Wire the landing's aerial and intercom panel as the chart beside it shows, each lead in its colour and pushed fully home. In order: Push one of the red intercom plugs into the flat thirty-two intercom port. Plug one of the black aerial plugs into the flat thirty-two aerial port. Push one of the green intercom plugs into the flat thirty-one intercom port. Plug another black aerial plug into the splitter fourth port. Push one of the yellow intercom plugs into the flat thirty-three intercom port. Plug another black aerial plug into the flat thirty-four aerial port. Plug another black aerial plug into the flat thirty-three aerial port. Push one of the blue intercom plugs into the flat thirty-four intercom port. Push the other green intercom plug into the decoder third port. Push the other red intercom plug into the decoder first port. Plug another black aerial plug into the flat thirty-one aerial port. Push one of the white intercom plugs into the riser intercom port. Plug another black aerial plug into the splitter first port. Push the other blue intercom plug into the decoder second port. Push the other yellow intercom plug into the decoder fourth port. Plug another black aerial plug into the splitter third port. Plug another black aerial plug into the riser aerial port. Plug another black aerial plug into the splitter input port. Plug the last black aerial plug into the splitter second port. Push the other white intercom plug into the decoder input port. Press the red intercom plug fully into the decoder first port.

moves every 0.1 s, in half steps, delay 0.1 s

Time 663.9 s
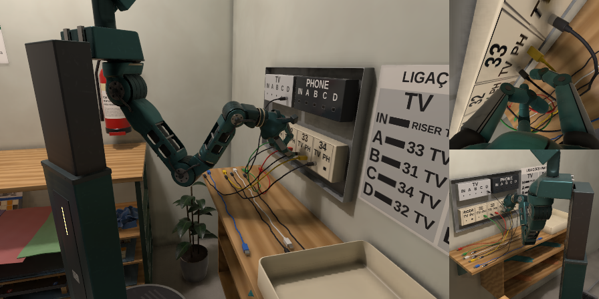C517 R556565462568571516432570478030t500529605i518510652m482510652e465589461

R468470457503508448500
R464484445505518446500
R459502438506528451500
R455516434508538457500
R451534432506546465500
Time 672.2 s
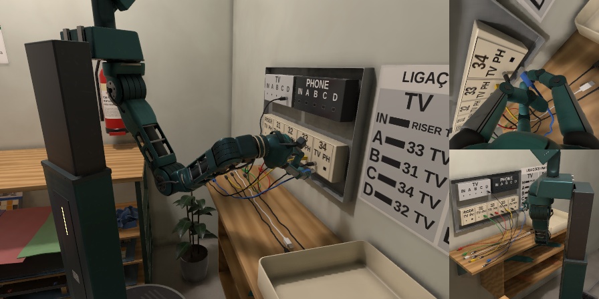C517 R559568424574562528442579479024t500529606i513508653m486508653e463581440

R532492516493490530500
R522494513494494522500
R510498507497498512500
hold
R500498500
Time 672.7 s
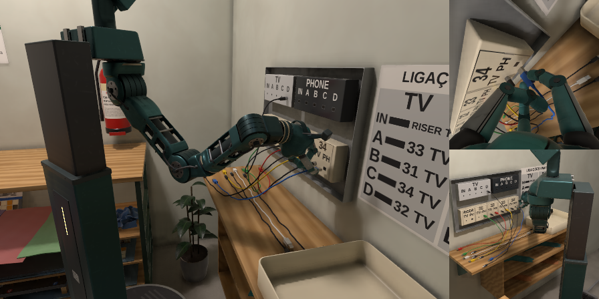C517 R564568427560574529430567473024t500529606i513508653m486508653e472572438

hold
hold
hold
hold
hold
hold
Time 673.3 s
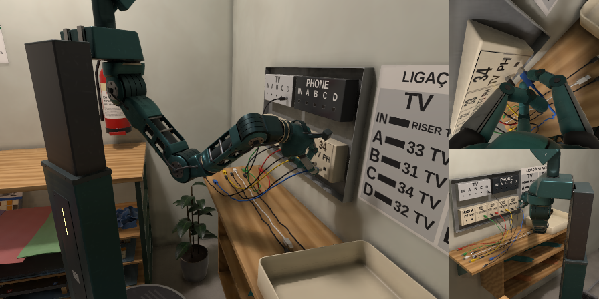C517 R564567427561574529431567473024t500529606i513508653m486508653e472572438

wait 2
R507500502500502500500
R511500504500504500500
R511498504
R510498503
R508498501
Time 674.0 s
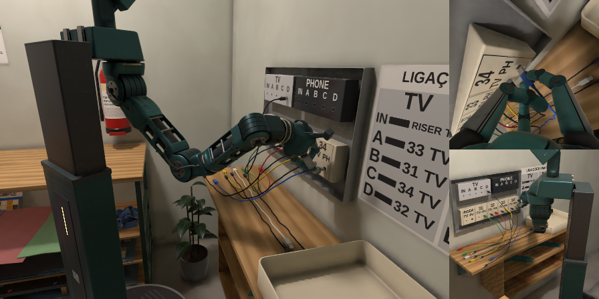C517 R567567428561574528430567475024t500529607i513508653m486508653e473572439

R507500502
R507500502
R508502504
hold
hold
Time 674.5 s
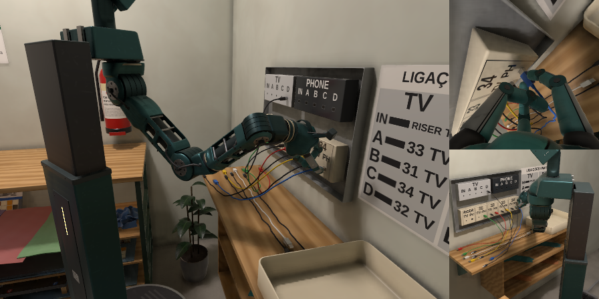C517 R568567428561574528430567475024t500529607i513508653m486508653e474571439

hold
hold
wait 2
R507500502
R511500504
R512500503
